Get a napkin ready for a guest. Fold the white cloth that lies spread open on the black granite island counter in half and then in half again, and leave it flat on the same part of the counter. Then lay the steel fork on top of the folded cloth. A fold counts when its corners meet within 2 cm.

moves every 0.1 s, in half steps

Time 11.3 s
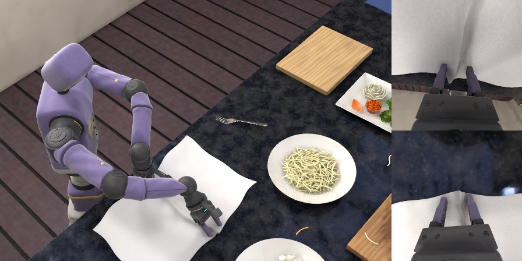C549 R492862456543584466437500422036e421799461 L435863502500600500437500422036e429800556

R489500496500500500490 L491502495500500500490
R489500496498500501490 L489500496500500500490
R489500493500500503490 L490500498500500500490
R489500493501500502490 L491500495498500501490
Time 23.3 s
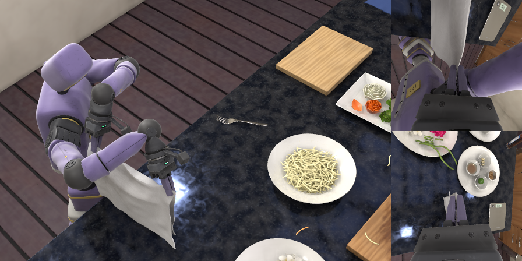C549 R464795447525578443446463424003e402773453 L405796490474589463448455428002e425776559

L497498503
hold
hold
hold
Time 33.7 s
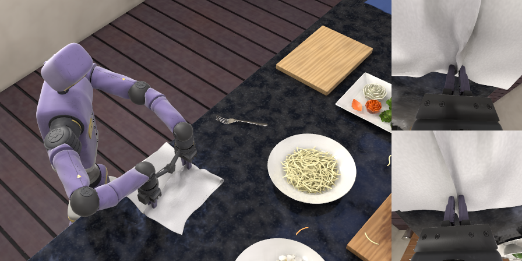C549 R440863483500600500581500441007e402797446 L469863522499600500419499559008e431809563

hold
hold
hold
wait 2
R499500506 L498500507
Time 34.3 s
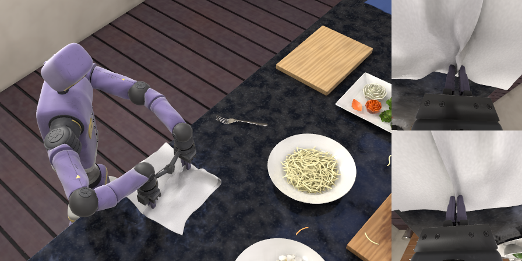C549 R440863482500600500581500441003e401797446 L468863522499600500419499559008e431809563

R502500509 L500500510
R505500512 L503500513
R506500513500500500512 L504500515499500498507
R503500510 L503500513
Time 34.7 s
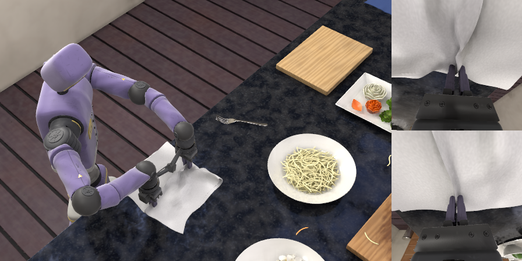C549 R441863484500600500581500441003e404797447 L470863523500600500419500559010e431809564

R502500509500500500526 L499500511500500500518
R501500507 L498500510
R501500507500500500525 L499500508500500500515
R502500506 L499500508
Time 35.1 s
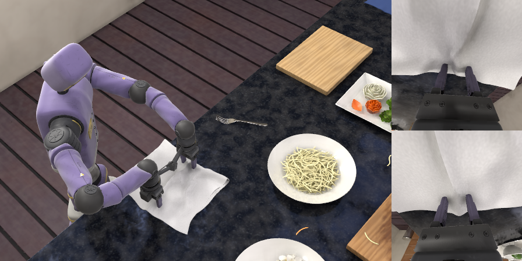C549 R442863486500600500581500441042e405797448 L471863525499600500420499559041e431809564

R502500506500500500515 L500500510500500500515
R502500509 L500500510
R502500509500500500503 L500500510500500500503
R501500507 L500500510
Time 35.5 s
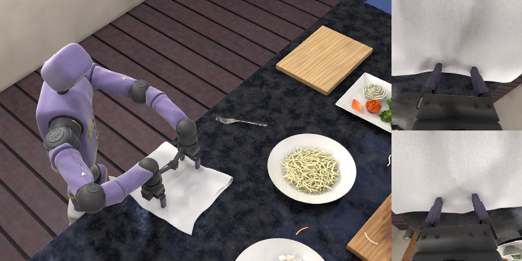C549 R443863487500600500581500441059e407796449 L472863526499600500420499560057e431809565

R501500507 L498500510
L496500508
hold
hold
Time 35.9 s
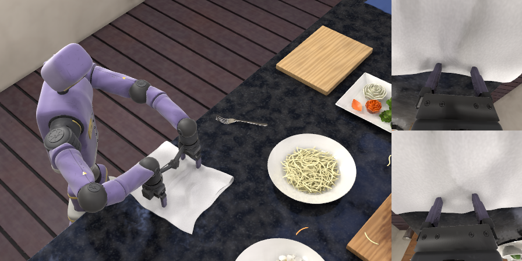C549 R443863487500600500581500441059e407796449 L472863526499600500420500560058e431809565

R497494503500500500506 L495494504500500500507
R498488504500500500510 L495490504500500500511e497488497
R503490510 L490490500499498498500
R507494515499498498500 L485494497499496498500
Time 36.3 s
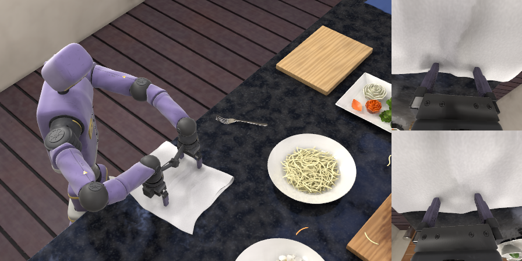C549 R444861489500600500581500441068e408796450 L472862526500600500419500559068e432807566

R505502512 L487500500
R501508504 L491506502
R498508501 L494508502
R497506503 L495506504
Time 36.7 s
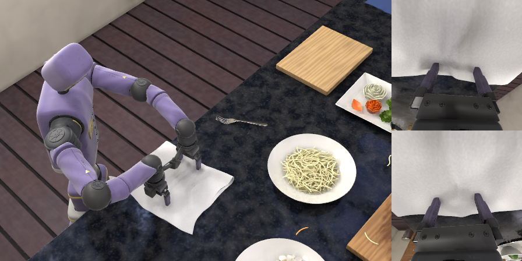C549 R445863489500600499581499442068e410796451 L471863525500600500419500558068e432808566

R498502501
R500502500 L497504503
R503502497 L502504499
R508502494 L506502495
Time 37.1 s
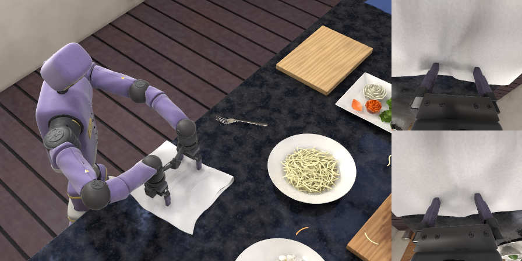C549 R446863489500600500581500442068e410796451 L472863525500600500419500558068e431808564

R512502493 L511502491
R514502491 L508502494
R512502490
R511502491
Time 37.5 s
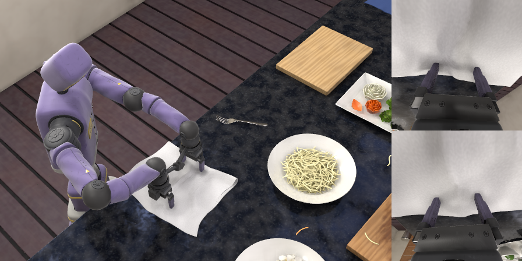C549 R449863486500600500581500442068e410796451 L474863523500600500419500558068e427808555

R506502495
R502502499
hold
hold
R496494498
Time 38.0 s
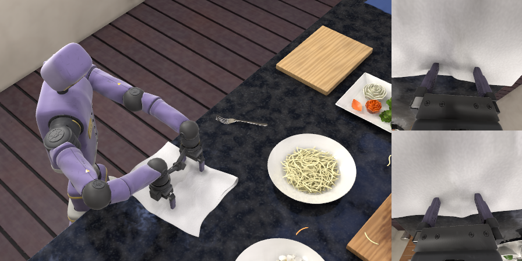C549 R450863486500600499581500442068e410796451 L474863523500600500419500558068e427808554

R493488495
R484486484
R474490472
R473498468
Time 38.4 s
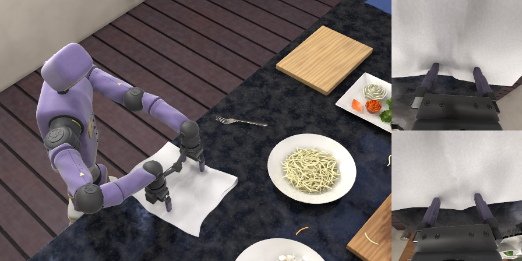C549 R446861481500600500581499442068e405796448 L474863523500600500419500558068e427808555

R478504474
R486508486
R492510496
R496508501
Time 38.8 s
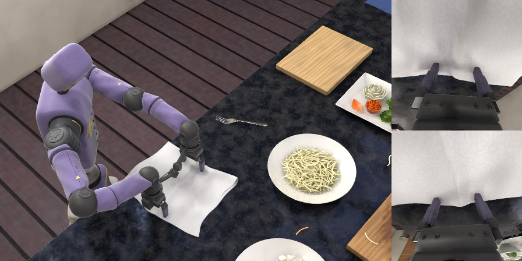C549 R444863478500600499581500442068e401797446 L474863523500600500419500558068e427808555

R495504504
R492502506
R486502509
R483502511
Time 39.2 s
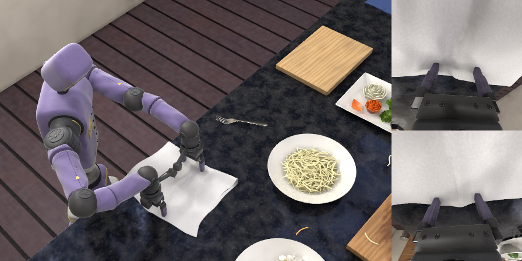C549 R442863479500600500581500442068e401798446 L474863523500600500419500558068e427808555

R482502512e504496499
R482502512
R485502510
R488502507
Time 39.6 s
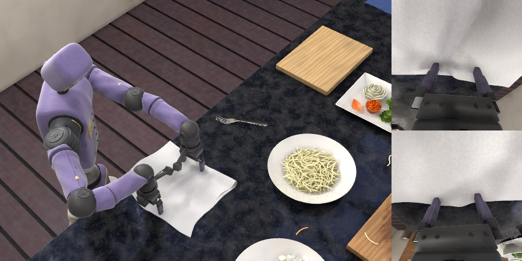C549 R439863481500600500581500442068e400797446 L474863523500600500419500558068e427808555

R494500505
R498492504
R502486506
R520484515
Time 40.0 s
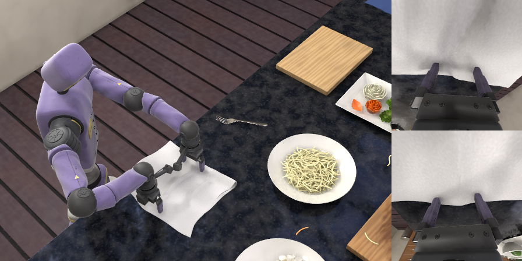C549 R440861482500600499581500442068e401797446 L474863523500600500419500558068e427808555

R536488525
R539496528
R533500524
R518500516
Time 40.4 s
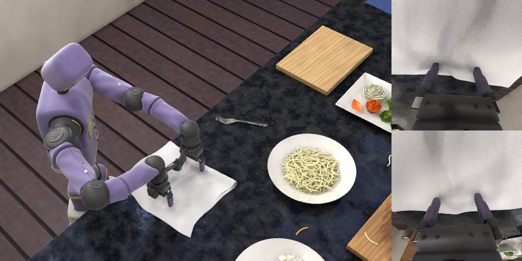C549 R449861487500600499581500442068e409795451 L474863523500600500419500558068e427808555

hold
hold
hold
R491506508500504500500 L491502505500504500500
